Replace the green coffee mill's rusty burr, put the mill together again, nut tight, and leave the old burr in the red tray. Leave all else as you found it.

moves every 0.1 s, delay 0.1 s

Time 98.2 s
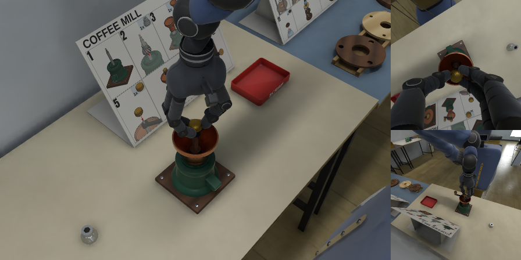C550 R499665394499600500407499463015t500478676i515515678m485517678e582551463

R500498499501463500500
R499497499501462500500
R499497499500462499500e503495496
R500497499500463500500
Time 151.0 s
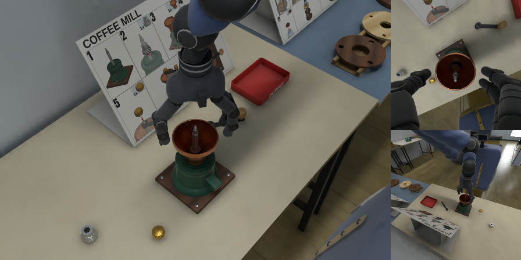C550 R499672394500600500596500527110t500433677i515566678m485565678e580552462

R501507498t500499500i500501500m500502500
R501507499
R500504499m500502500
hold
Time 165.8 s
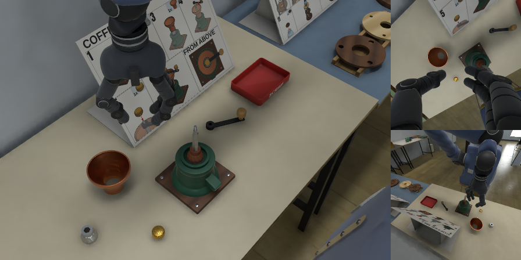C550 R474654391499600500599501515040t500466676i515528678m485529678e566545447

R543499503500505499500t500510498i500494499m500495499e531500518
R542500503500505499500t500500501i500504501m500504501e531500516
R539504502500504499500e527504516
R526516501500504499500e512511516
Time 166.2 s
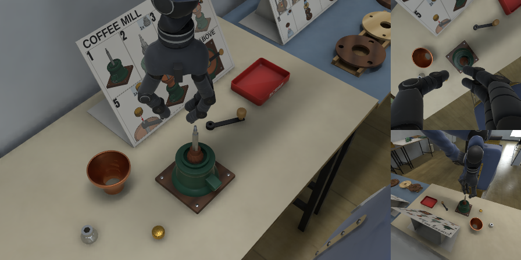C550 R491654393499600500600501509029t500473675i515524677m485525677e580544455

R513528500499504499500e497516515
R504534500499504498500e488517513
R501533499500503499500
R501529498
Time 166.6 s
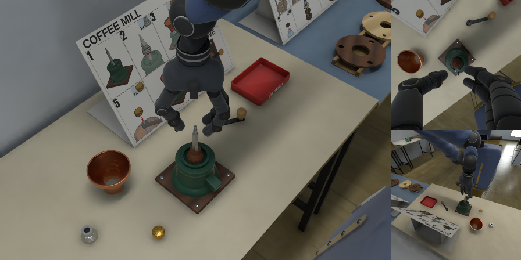C550 R498667394500600500600500502035t500470676i515528678m485528678e581550461

R501526498500501500500
R501523499
R501521499
R501517499e494509504
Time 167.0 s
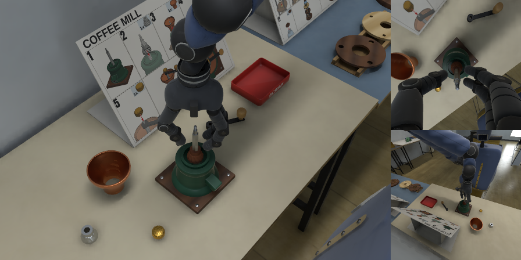C550 R499679394500600500600500501035t500470676i515528678m485528678e575556465

R500515499
R500512498
R500509498
R501504499
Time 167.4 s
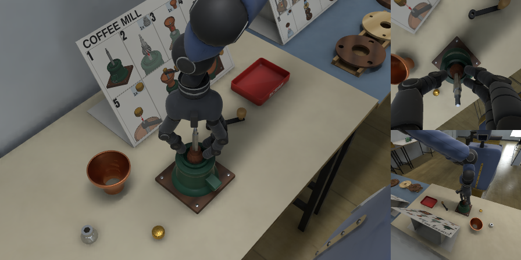C550 R499685394500600500600500501035t500470676i515528678m485528678e572560466

hold
hold
hold
R500500498t500504500i500496500m500497500
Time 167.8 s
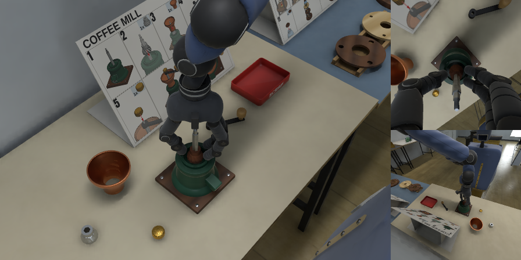C550 R499686394500600500600500501035t500470676i515528678m485528678e571561466

Rt500503500i500498500m500498500
Rt500510497i500492498m500492498
Rt500502500i500498500m500499500
Rt500509497i500493498m500493498
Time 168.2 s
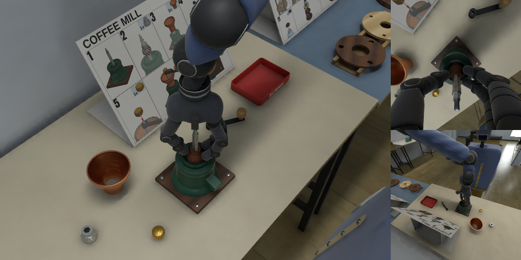C550 R499686394500600500600500501028t500475676i515525678m485525677e571561466

Rt500497501i500501501m500501501
Rt500497501
Rt500495502
Rt500502501i500497500m500498500
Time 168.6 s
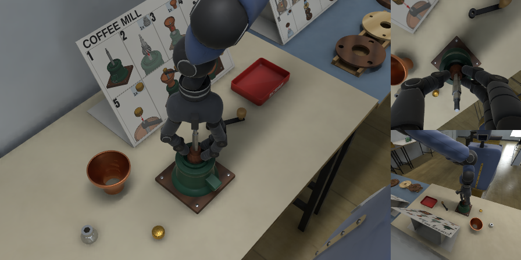C550 R499686394500600500600500501025t500476676i515523678m485523678e571561466

Ri500496500m500496500
Rt500505500i500496500
Rt500505500i500496500m500496500
Rt500505500i500496500m500496500
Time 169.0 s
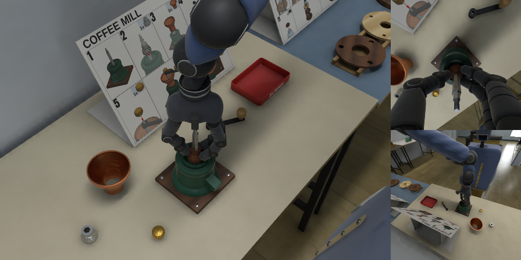C550 R499686394500600500600500501019t500479677i515519678m485520678e571561466

Rt500499500i500496500m500496500
Ri500501500m500496500
Ri500501500m500496501
Rt500502499i500499499m500501500
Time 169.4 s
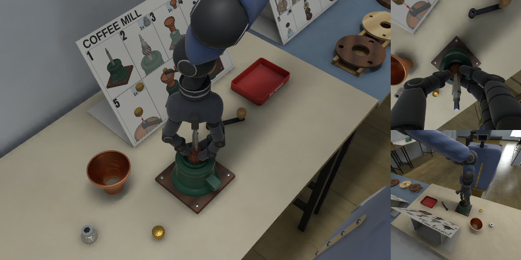C550 R499686394500600500600500501017t500478677i515518678m485516678e571561466

Rt500508497i500494498m500497498
Rt500512496i500491497m500494497
Rt500508497i500493498m500494498
Rt500509497i500492498m500493498
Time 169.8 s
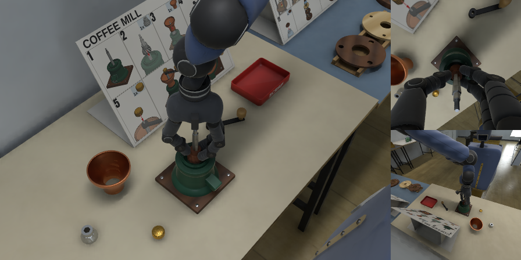C550 R499686394500600500600500501014t500480676i515517678m485516678e571561466

Rt500511496i500491497m500492497
Rm500491497
Ri500491497
hold
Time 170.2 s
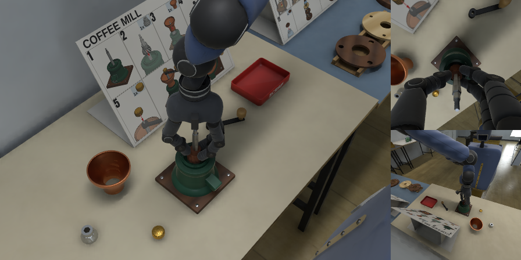C550 R499686394500600500600500501013t500480676i515517678m485516678e571561466

Rt500512495i500490496m500491496
R500498499
R500497499
R500496499t500514495i500489496m500490496
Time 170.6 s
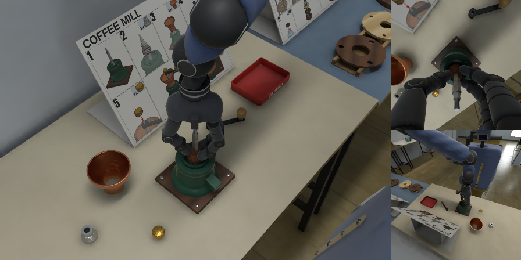C550 R499686394500600500600500501013t500480676i515516678m485515678e571561466

R500495498t500515494i500488495m500489495
R500495498t500516493i500487495m500488495
R500495499
hold
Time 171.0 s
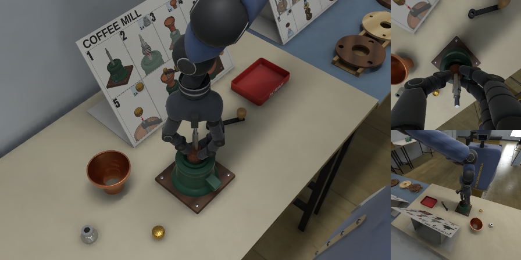C550 R499685394500600500600500501012t500481676i515516678m485515677e571560466

hold
hold
R500495498
R501491498
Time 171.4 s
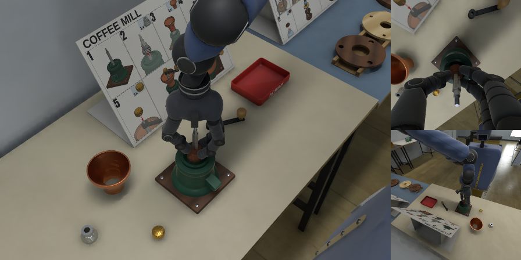C550 R499685394500600500600500501012t500481676i515516678m485515677e572560466

R501488498
R501488498
R501487498
R501486499
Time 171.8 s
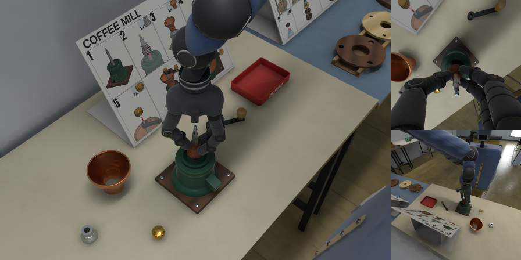C550 R499681394500600500600500501012t500480676i515516678m485515677e573558465

R501484499e510491497
R500483498
R500483498
R500484498
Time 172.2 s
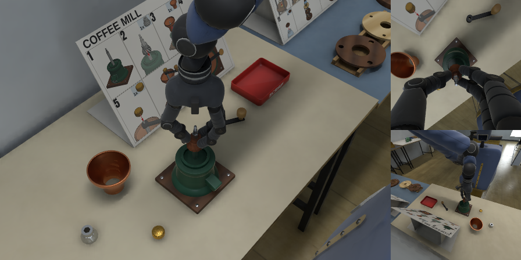C550 R499674394500600500600500501012t500480676i515516678m485514677e577554464

R500484498
R500483498
R500484499
R500485498
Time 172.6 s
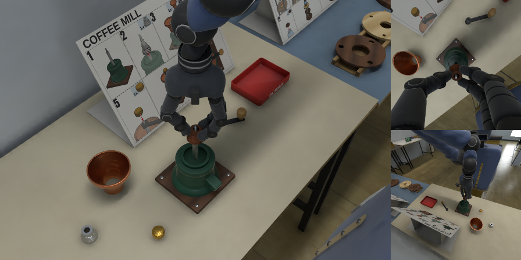C550 R499668394500600500600500501012t500481676i515516678m485515677e580552463

R500491498
hold
hold
R500493499
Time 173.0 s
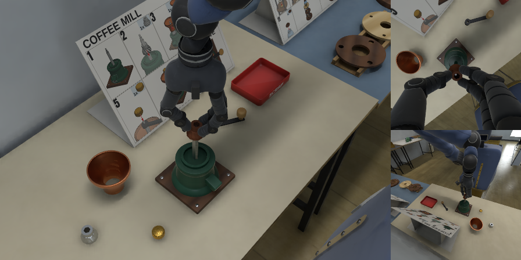C550 R499665394500600500600500501012t500481676i515516678m485515677e581550462

R500487499
R500484499
R500485499e508493496
R500486499t500515494i500486494
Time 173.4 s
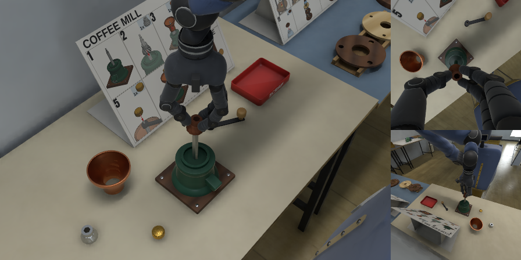C550 R499661394500600500600500501012t500481676i515516678m485515677e583548461

R500486498
R499491498
hold
R500499499
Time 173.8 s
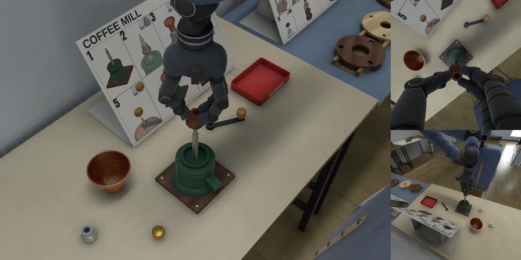C550 R499656394500600500600500501012t500481676i515516678m485515677e586546459

hold
R501499499
R503498504
R506498510
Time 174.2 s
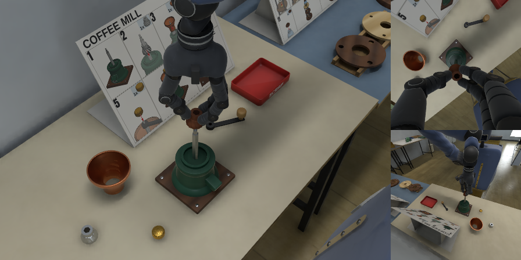C550 R499656394500600500600500501012t500481676i515516678m485515677e586546459

R509497513
R510497515
R511497517e520502508
R512497519
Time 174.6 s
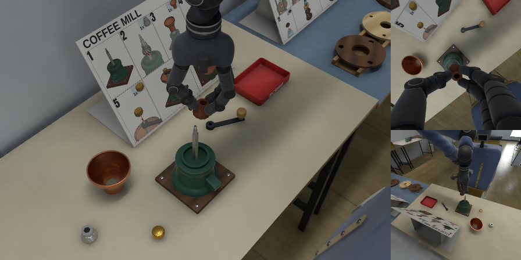C550 R503656401500600499600500501012t500481676i515516678m485515677e592547463

R514496522
R515496525
R517497527501499500500e528505510
R518500529501498500500e533498503
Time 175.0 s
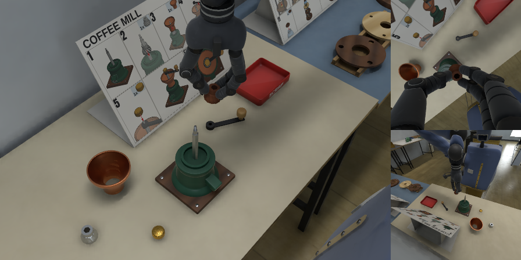C550 R509655412500600499600500501012t500481676i515516678m485515677e602549467

R520503530501498500500e536494499
R522505532501498500500e535501504
R523507535501497500500e533511511
R522509537500497499500e532515514
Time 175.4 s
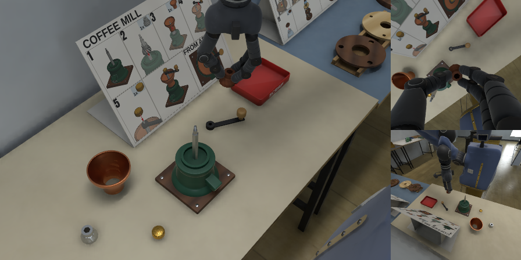C550 R517657424499600500600501504012t500481676i515516678m485515677e617548468

R522508537500498499500e531516513
R521507535501498500500e530515511
R522506536502497500500e530515510
R521506536e528516509
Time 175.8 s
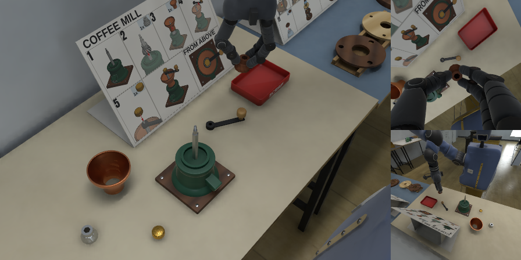C550 R529662443500600499600501509011t500481676i515516678m485514677e631555474

R521508537501498499500e527517509
R521511537501497500500e526518509
R521514537501497500500e525520510
R520517533501498500500e522520509
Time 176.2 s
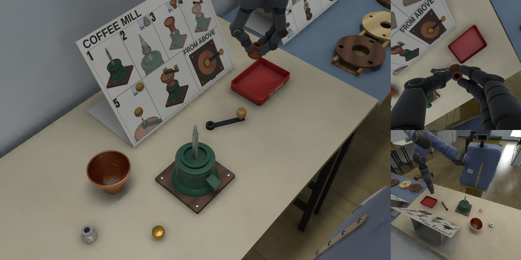C550 R538666460499600499599501513011t500481676i515516678m485514677e644562478

R517523528501498499500
R515527523501498499500t500514495i500485493m500490496
R511530517501498500500
R507531512502498500500e505519510
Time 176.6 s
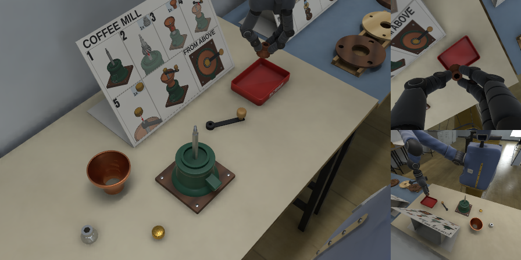C550 R545678473500600499599500516012t500481676i515516678m485514677e651571482

R504531507501498500500e500516508
R502529504501499500500e499515508
R501526501e499516509
R500523499e499521511
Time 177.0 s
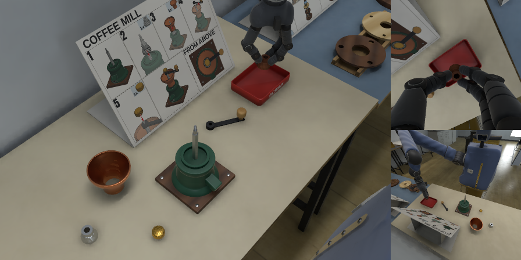C550 R547690476500600500598500518012t500481676i515516677m485514677e652578486

R500521498
R501520498
R501516498
R500512498
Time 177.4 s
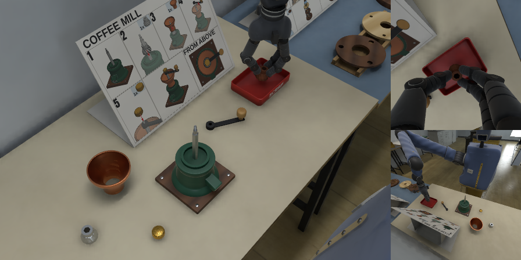C550 R547702476500600500598500518012t500481676i515516677m485514677e650585490

R500509498
R501506499
R501502499
R500499498
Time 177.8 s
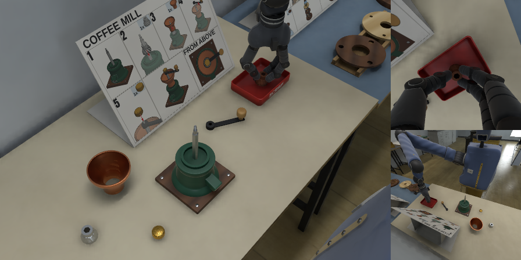C550 R547706476500600500598500518012t500481676i515516677m485514677e649588491

hold
hold
R499499499
R499501499
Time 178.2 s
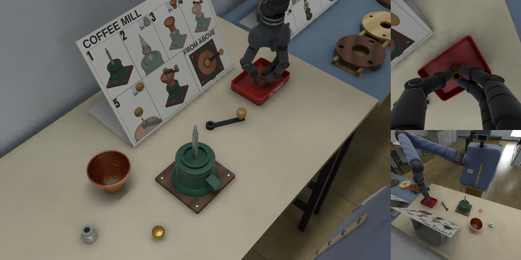C550 R547706476500600500598500518012t500481676i515516677m485514677e649588491

R500501499
R500501499
R500501499
R500501499
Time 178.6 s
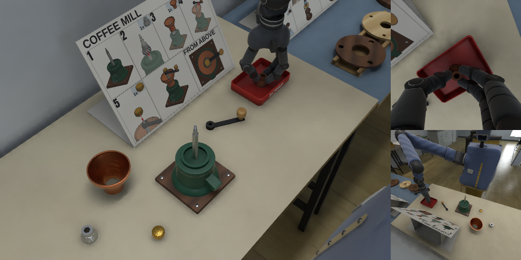C550 R547708476500600500598500518012t500481676i515516677m485514677e649589491

hold
hold
R500500499t500508497i500492497m500495498
R500499499t500501500i500499500m500499500
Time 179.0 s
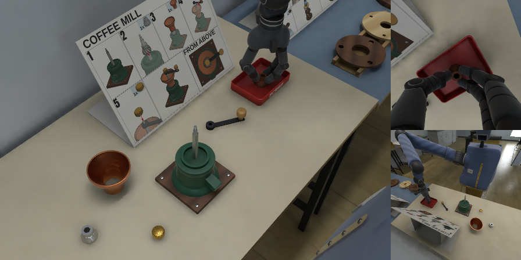C550 R547708476500600500598500518012t500481676i515516677m485514677e649589491

R500498499t500498500i500502500m500502500
Rt500497500i500503500m500503500
Rt500497500i500504500m500504500
Rt500492500i500509500m500511500
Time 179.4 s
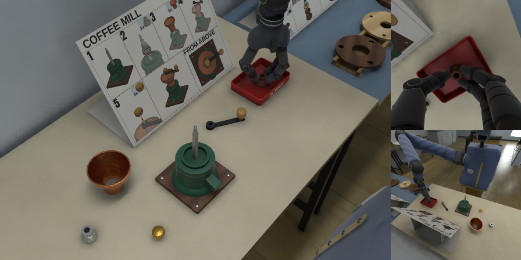C550 R547708476500600500598500518017t500477677i515518678m485516677e649589491

Ri500509500m500511501
hold
hold
Ri500502500m500502500
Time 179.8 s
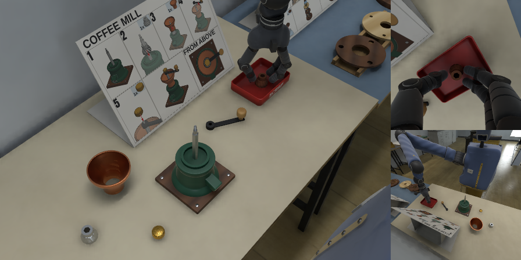C550 R547707476500600500598500518034t500470677i515527678m485527678e649589491

R500498498
R500493498
R500488498e504495497
R500484499e504493496
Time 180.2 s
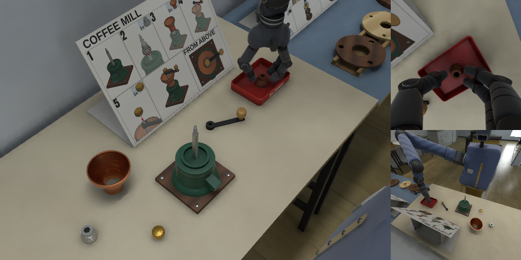C550 R547706476500600500598500518036t500470677i515528678m485528678e649588491

R499481499
R499478499
R499475499
R499471499
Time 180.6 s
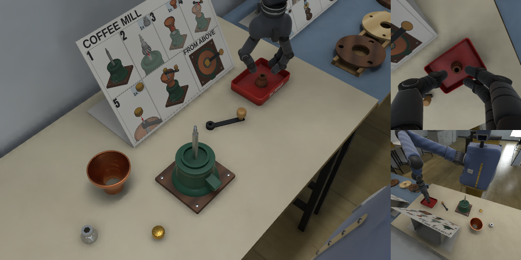C550 R547698476500600500598500518036t500470677i515529678m485528678e651585489

R500469498e506488493
R498465497e504484491
R496463494e501483491
R492461489e496482491
